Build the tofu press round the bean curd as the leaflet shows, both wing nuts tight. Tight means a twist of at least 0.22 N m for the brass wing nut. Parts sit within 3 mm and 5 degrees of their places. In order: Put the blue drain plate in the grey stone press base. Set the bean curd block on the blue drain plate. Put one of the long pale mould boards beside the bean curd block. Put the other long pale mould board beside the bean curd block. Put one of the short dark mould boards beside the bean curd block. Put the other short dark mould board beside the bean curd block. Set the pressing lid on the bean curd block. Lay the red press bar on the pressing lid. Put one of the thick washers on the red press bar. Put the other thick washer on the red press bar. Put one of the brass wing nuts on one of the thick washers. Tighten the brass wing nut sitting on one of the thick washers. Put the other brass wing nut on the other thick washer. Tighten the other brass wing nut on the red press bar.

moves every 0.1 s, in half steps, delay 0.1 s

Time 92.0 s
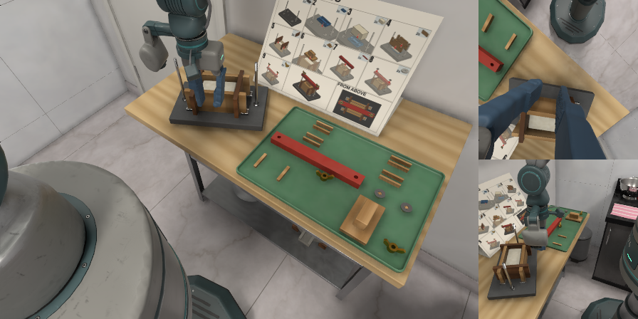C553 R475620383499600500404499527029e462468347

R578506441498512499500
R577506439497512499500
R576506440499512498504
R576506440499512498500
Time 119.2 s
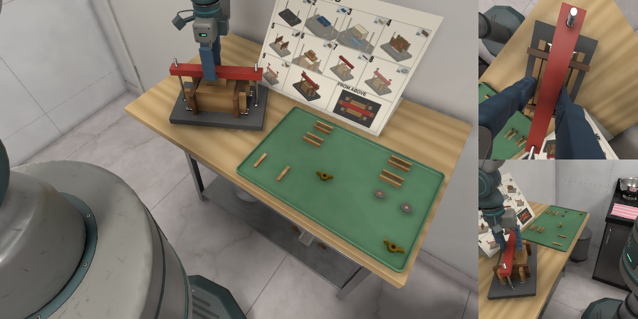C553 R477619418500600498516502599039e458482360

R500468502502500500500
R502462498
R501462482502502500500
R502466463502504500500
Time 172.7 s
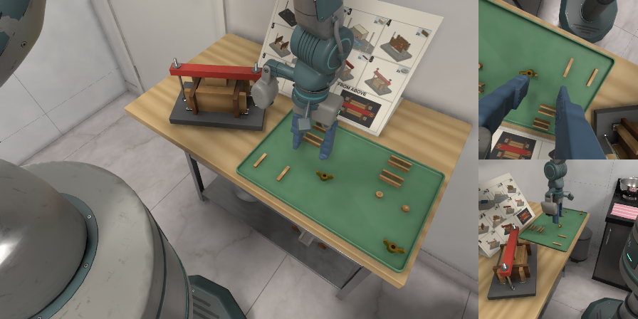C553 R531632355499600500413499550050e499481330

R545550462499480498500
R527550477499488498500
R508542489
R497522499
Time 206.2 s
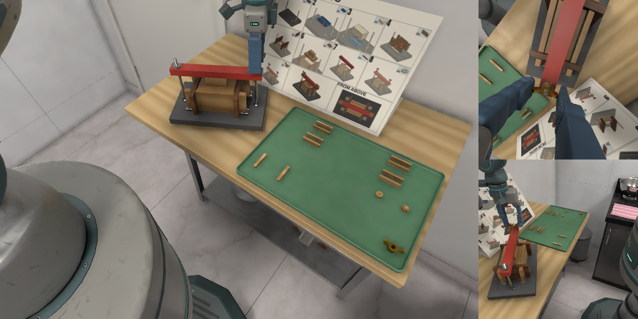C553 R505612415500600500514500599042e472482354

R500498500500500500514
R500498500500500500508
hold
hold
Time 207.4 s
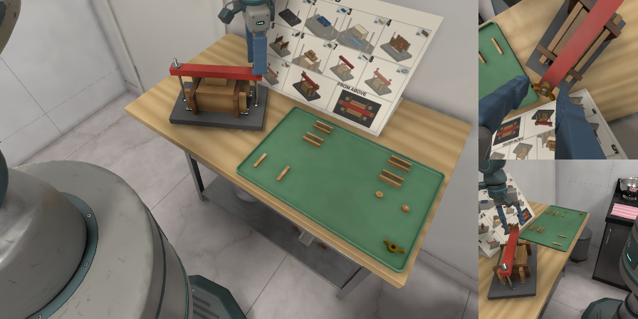C553 R502612415500600500463500593050e471481354

R481496488500396500500
R484498485500396500500
R488498480500398500500
R491498477500398500500
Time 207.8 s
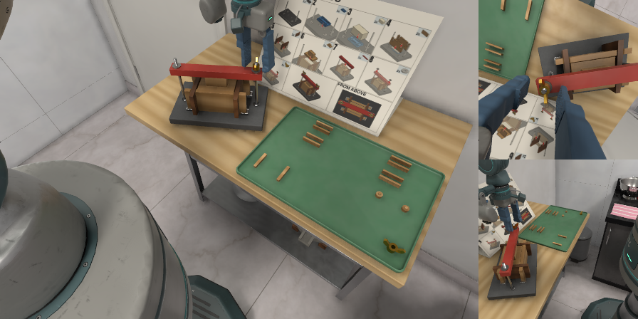C553 R499612413500600500408500540050e469479353

R494496476500396500500
R499496476500396500500
R503498478498398500500
R508498479498398500500
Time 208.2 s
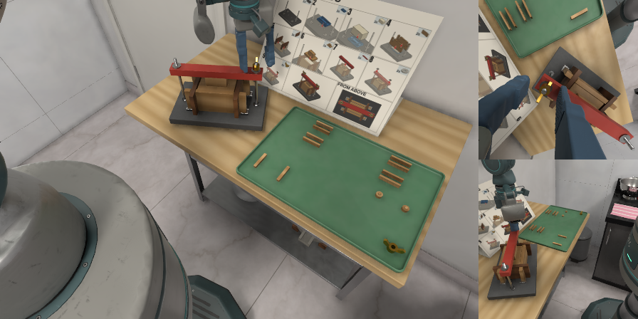C553 R499612408500600500406500465050e469476351

R510498480500396500500
R512498481500396500500
R515496487500400500500
R515496494500416500500
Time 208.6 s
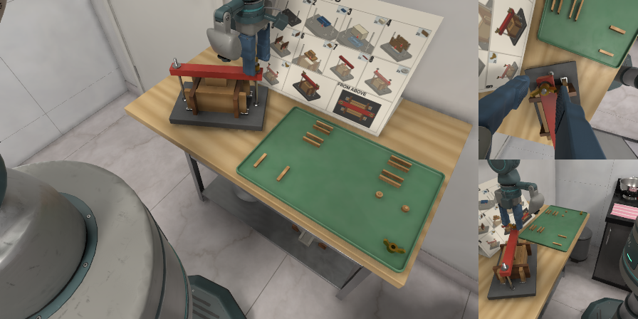C553 R501612404500600500457500410050e471476349

R513498498500438500500
R506498500499466498500
R502498500500490498487
hold
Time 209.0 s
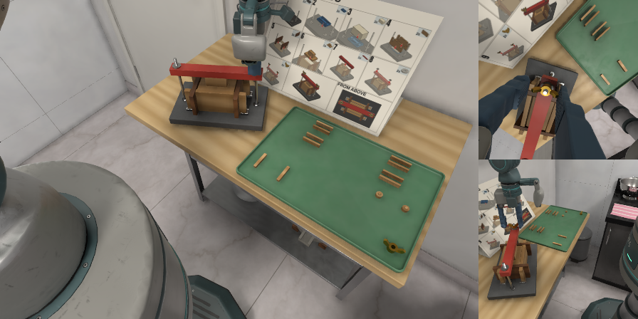C553 R503612404500600500486500401050e472476349

hold
hold
hold
hold
R498498498500500500493
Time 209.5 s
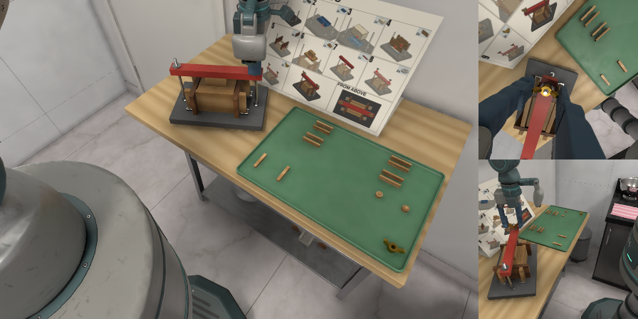C553 R503612404500600500485500401042e472476349

R498498498500500500504
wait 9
R500498498
hold
hold
R496498499500516500500
R492498499500534500500
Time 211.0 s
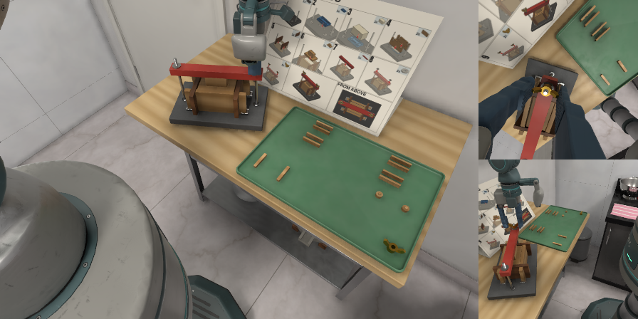C553 R503612404500600500484500401042e472476349

R490498500500550500500
R488498503500562500500
R489498504501568502500
R489498506503568501500
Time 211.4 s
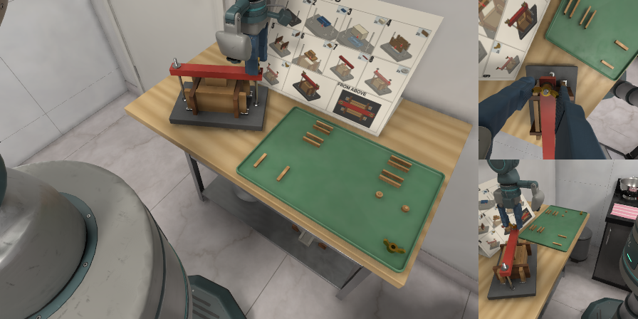C553 R501612405501600499446500416042e470476350

R490498507501568502500
R491498508500570500500
R492498509500570500500
R494498510502568501500
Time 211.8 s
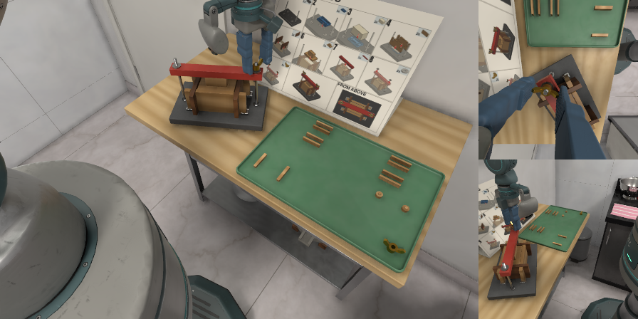C553 R499612407500600499412500453042e469477351

R495498511502568501500
R497498511502570501500
R500498512502570500500
R502498510502568500500
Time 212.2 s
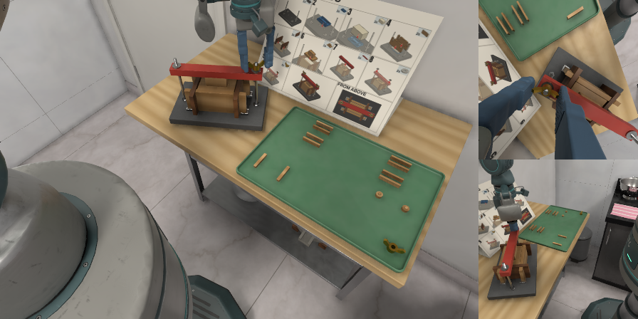C553 R499612410500600499400500504042e469478352

R503498510502568500500
R504498509500568500500
R505498509500568500500
R506500508502570499500
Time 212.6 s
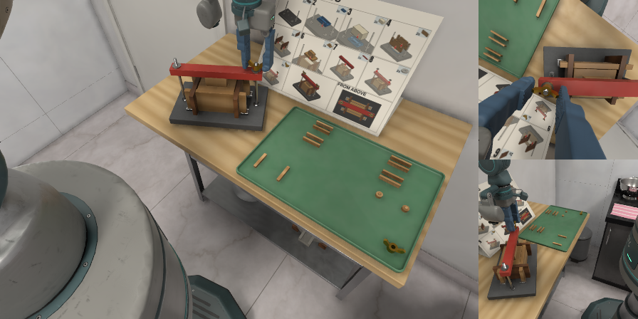C553 R500612413499600499415500552042e470480353

R507500507502570499500
R508500506501568499500
R510500503501568498500
R512500503500568500500
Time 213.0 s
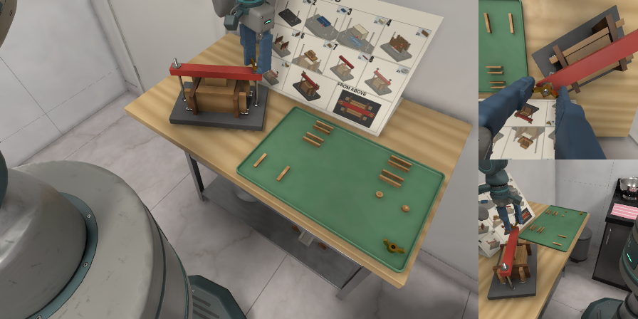C553 R502612415500600500452500588042e471481354

R513498501500568500500
R513498500501566498500
R510498500500556498500
R508498498500542498500
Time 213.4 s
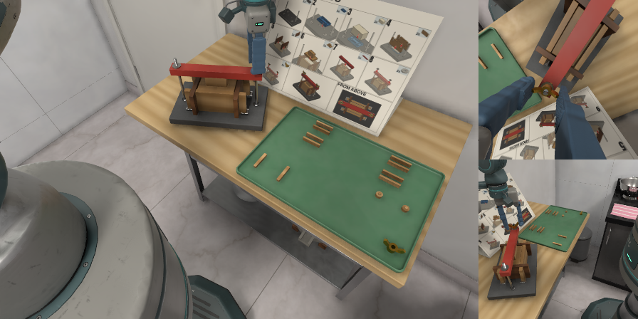C553 R505613415499600500500500600042e472482354

R504498498500522498500
R500498498500508500500
hold
hold
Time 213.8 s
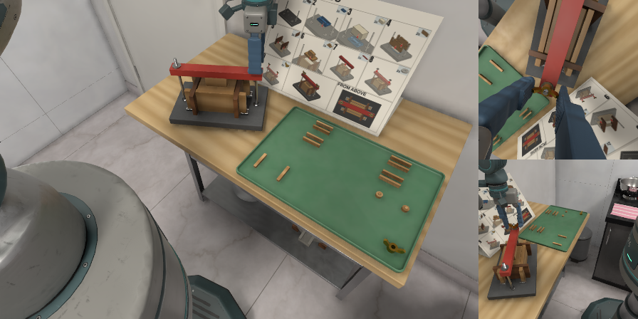C553 R506613415500600500515500599042e472482354

R500498498500498500515
R500498498500498500508
hold
R498498498
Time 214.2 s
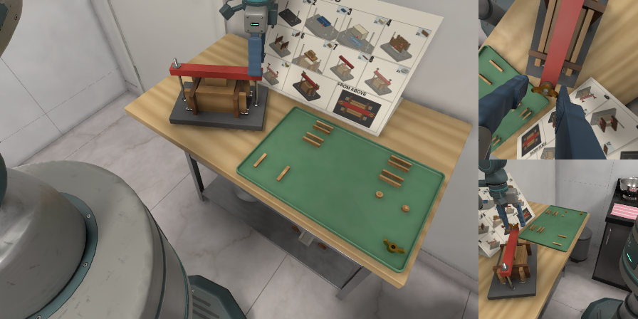C553 R506613415500600500514500599050e472482354

R498498498500496500500
R494498501500478500500
R488498504500452500500
R482498501500426500500
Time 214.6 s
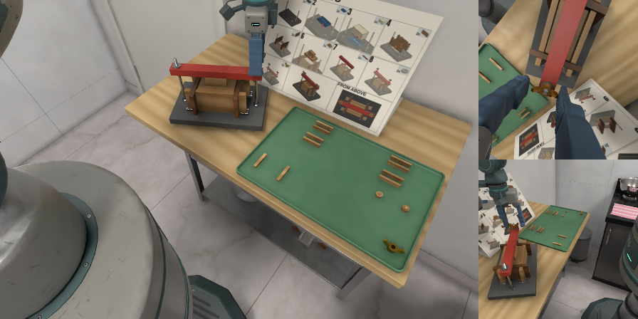C553 R505613416499600500503500600050e472483354

R478496495502406500500
R478496490502398500500
R480496486500396500500
R485496483500396500500
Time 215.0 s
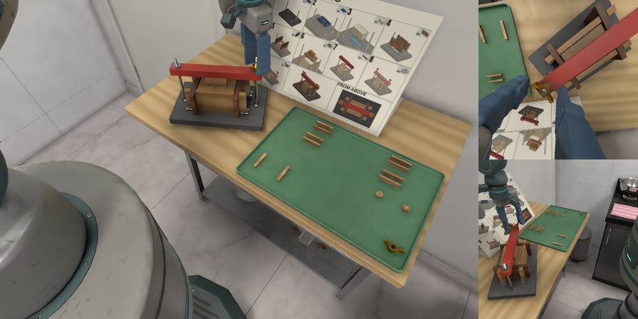C553 R501613415500600500438500578050e470480354

R488498480500398500500
R491498477500398500500
R494496476500398500500
R499496478500398500500
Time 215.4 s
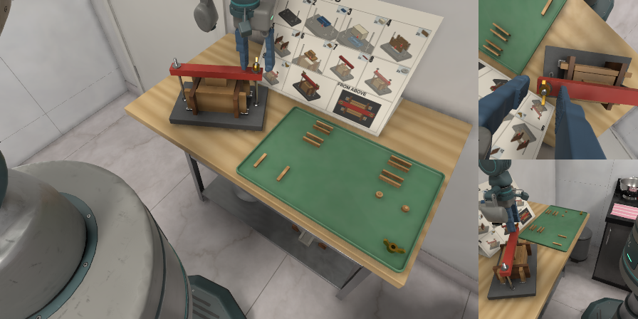C553 R498613411500600500401500512050e469477352

R503498478500396500500
R508498477500396500500
R510498478500396500500
R513498482498398499500
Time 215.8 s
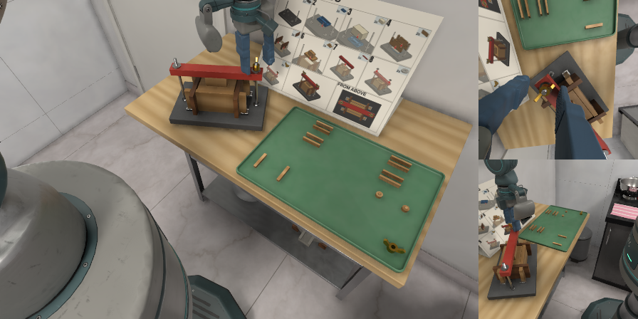C553 R499613406500600500420500439050e470476350

R517498488499400499500
R515498494500416500500
R513496498500438500500
R506496500500466500500
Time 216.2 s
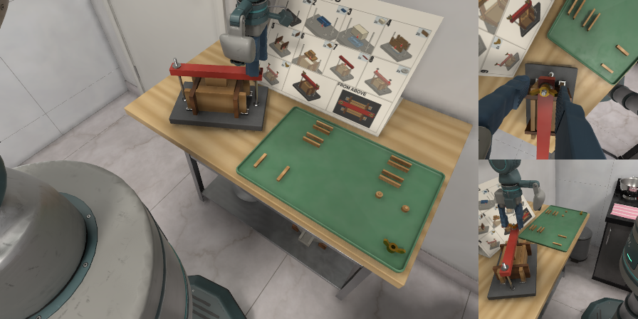C553 R503613404500600500476500403050e472476349

R500498498500488500487
hold
hold
hold
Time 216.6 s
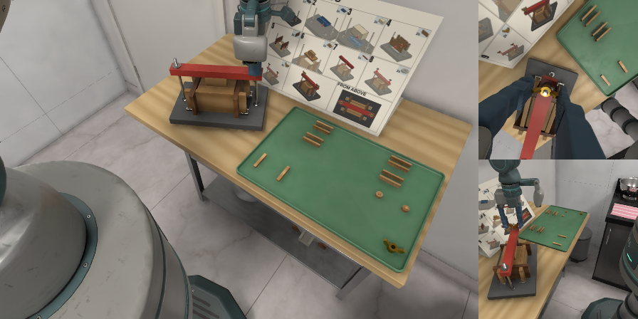C553 R503613404500600500486500401042e472476349

hold
R500498498500502498493
R500498498500500500504
R500498498500500500500
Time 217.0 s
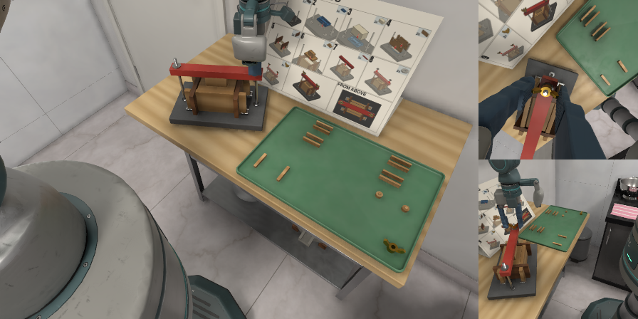C553 R503613404500600500486500401042e472476349

hold
hold
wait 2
R496498499500516500500
R492498499500534500500
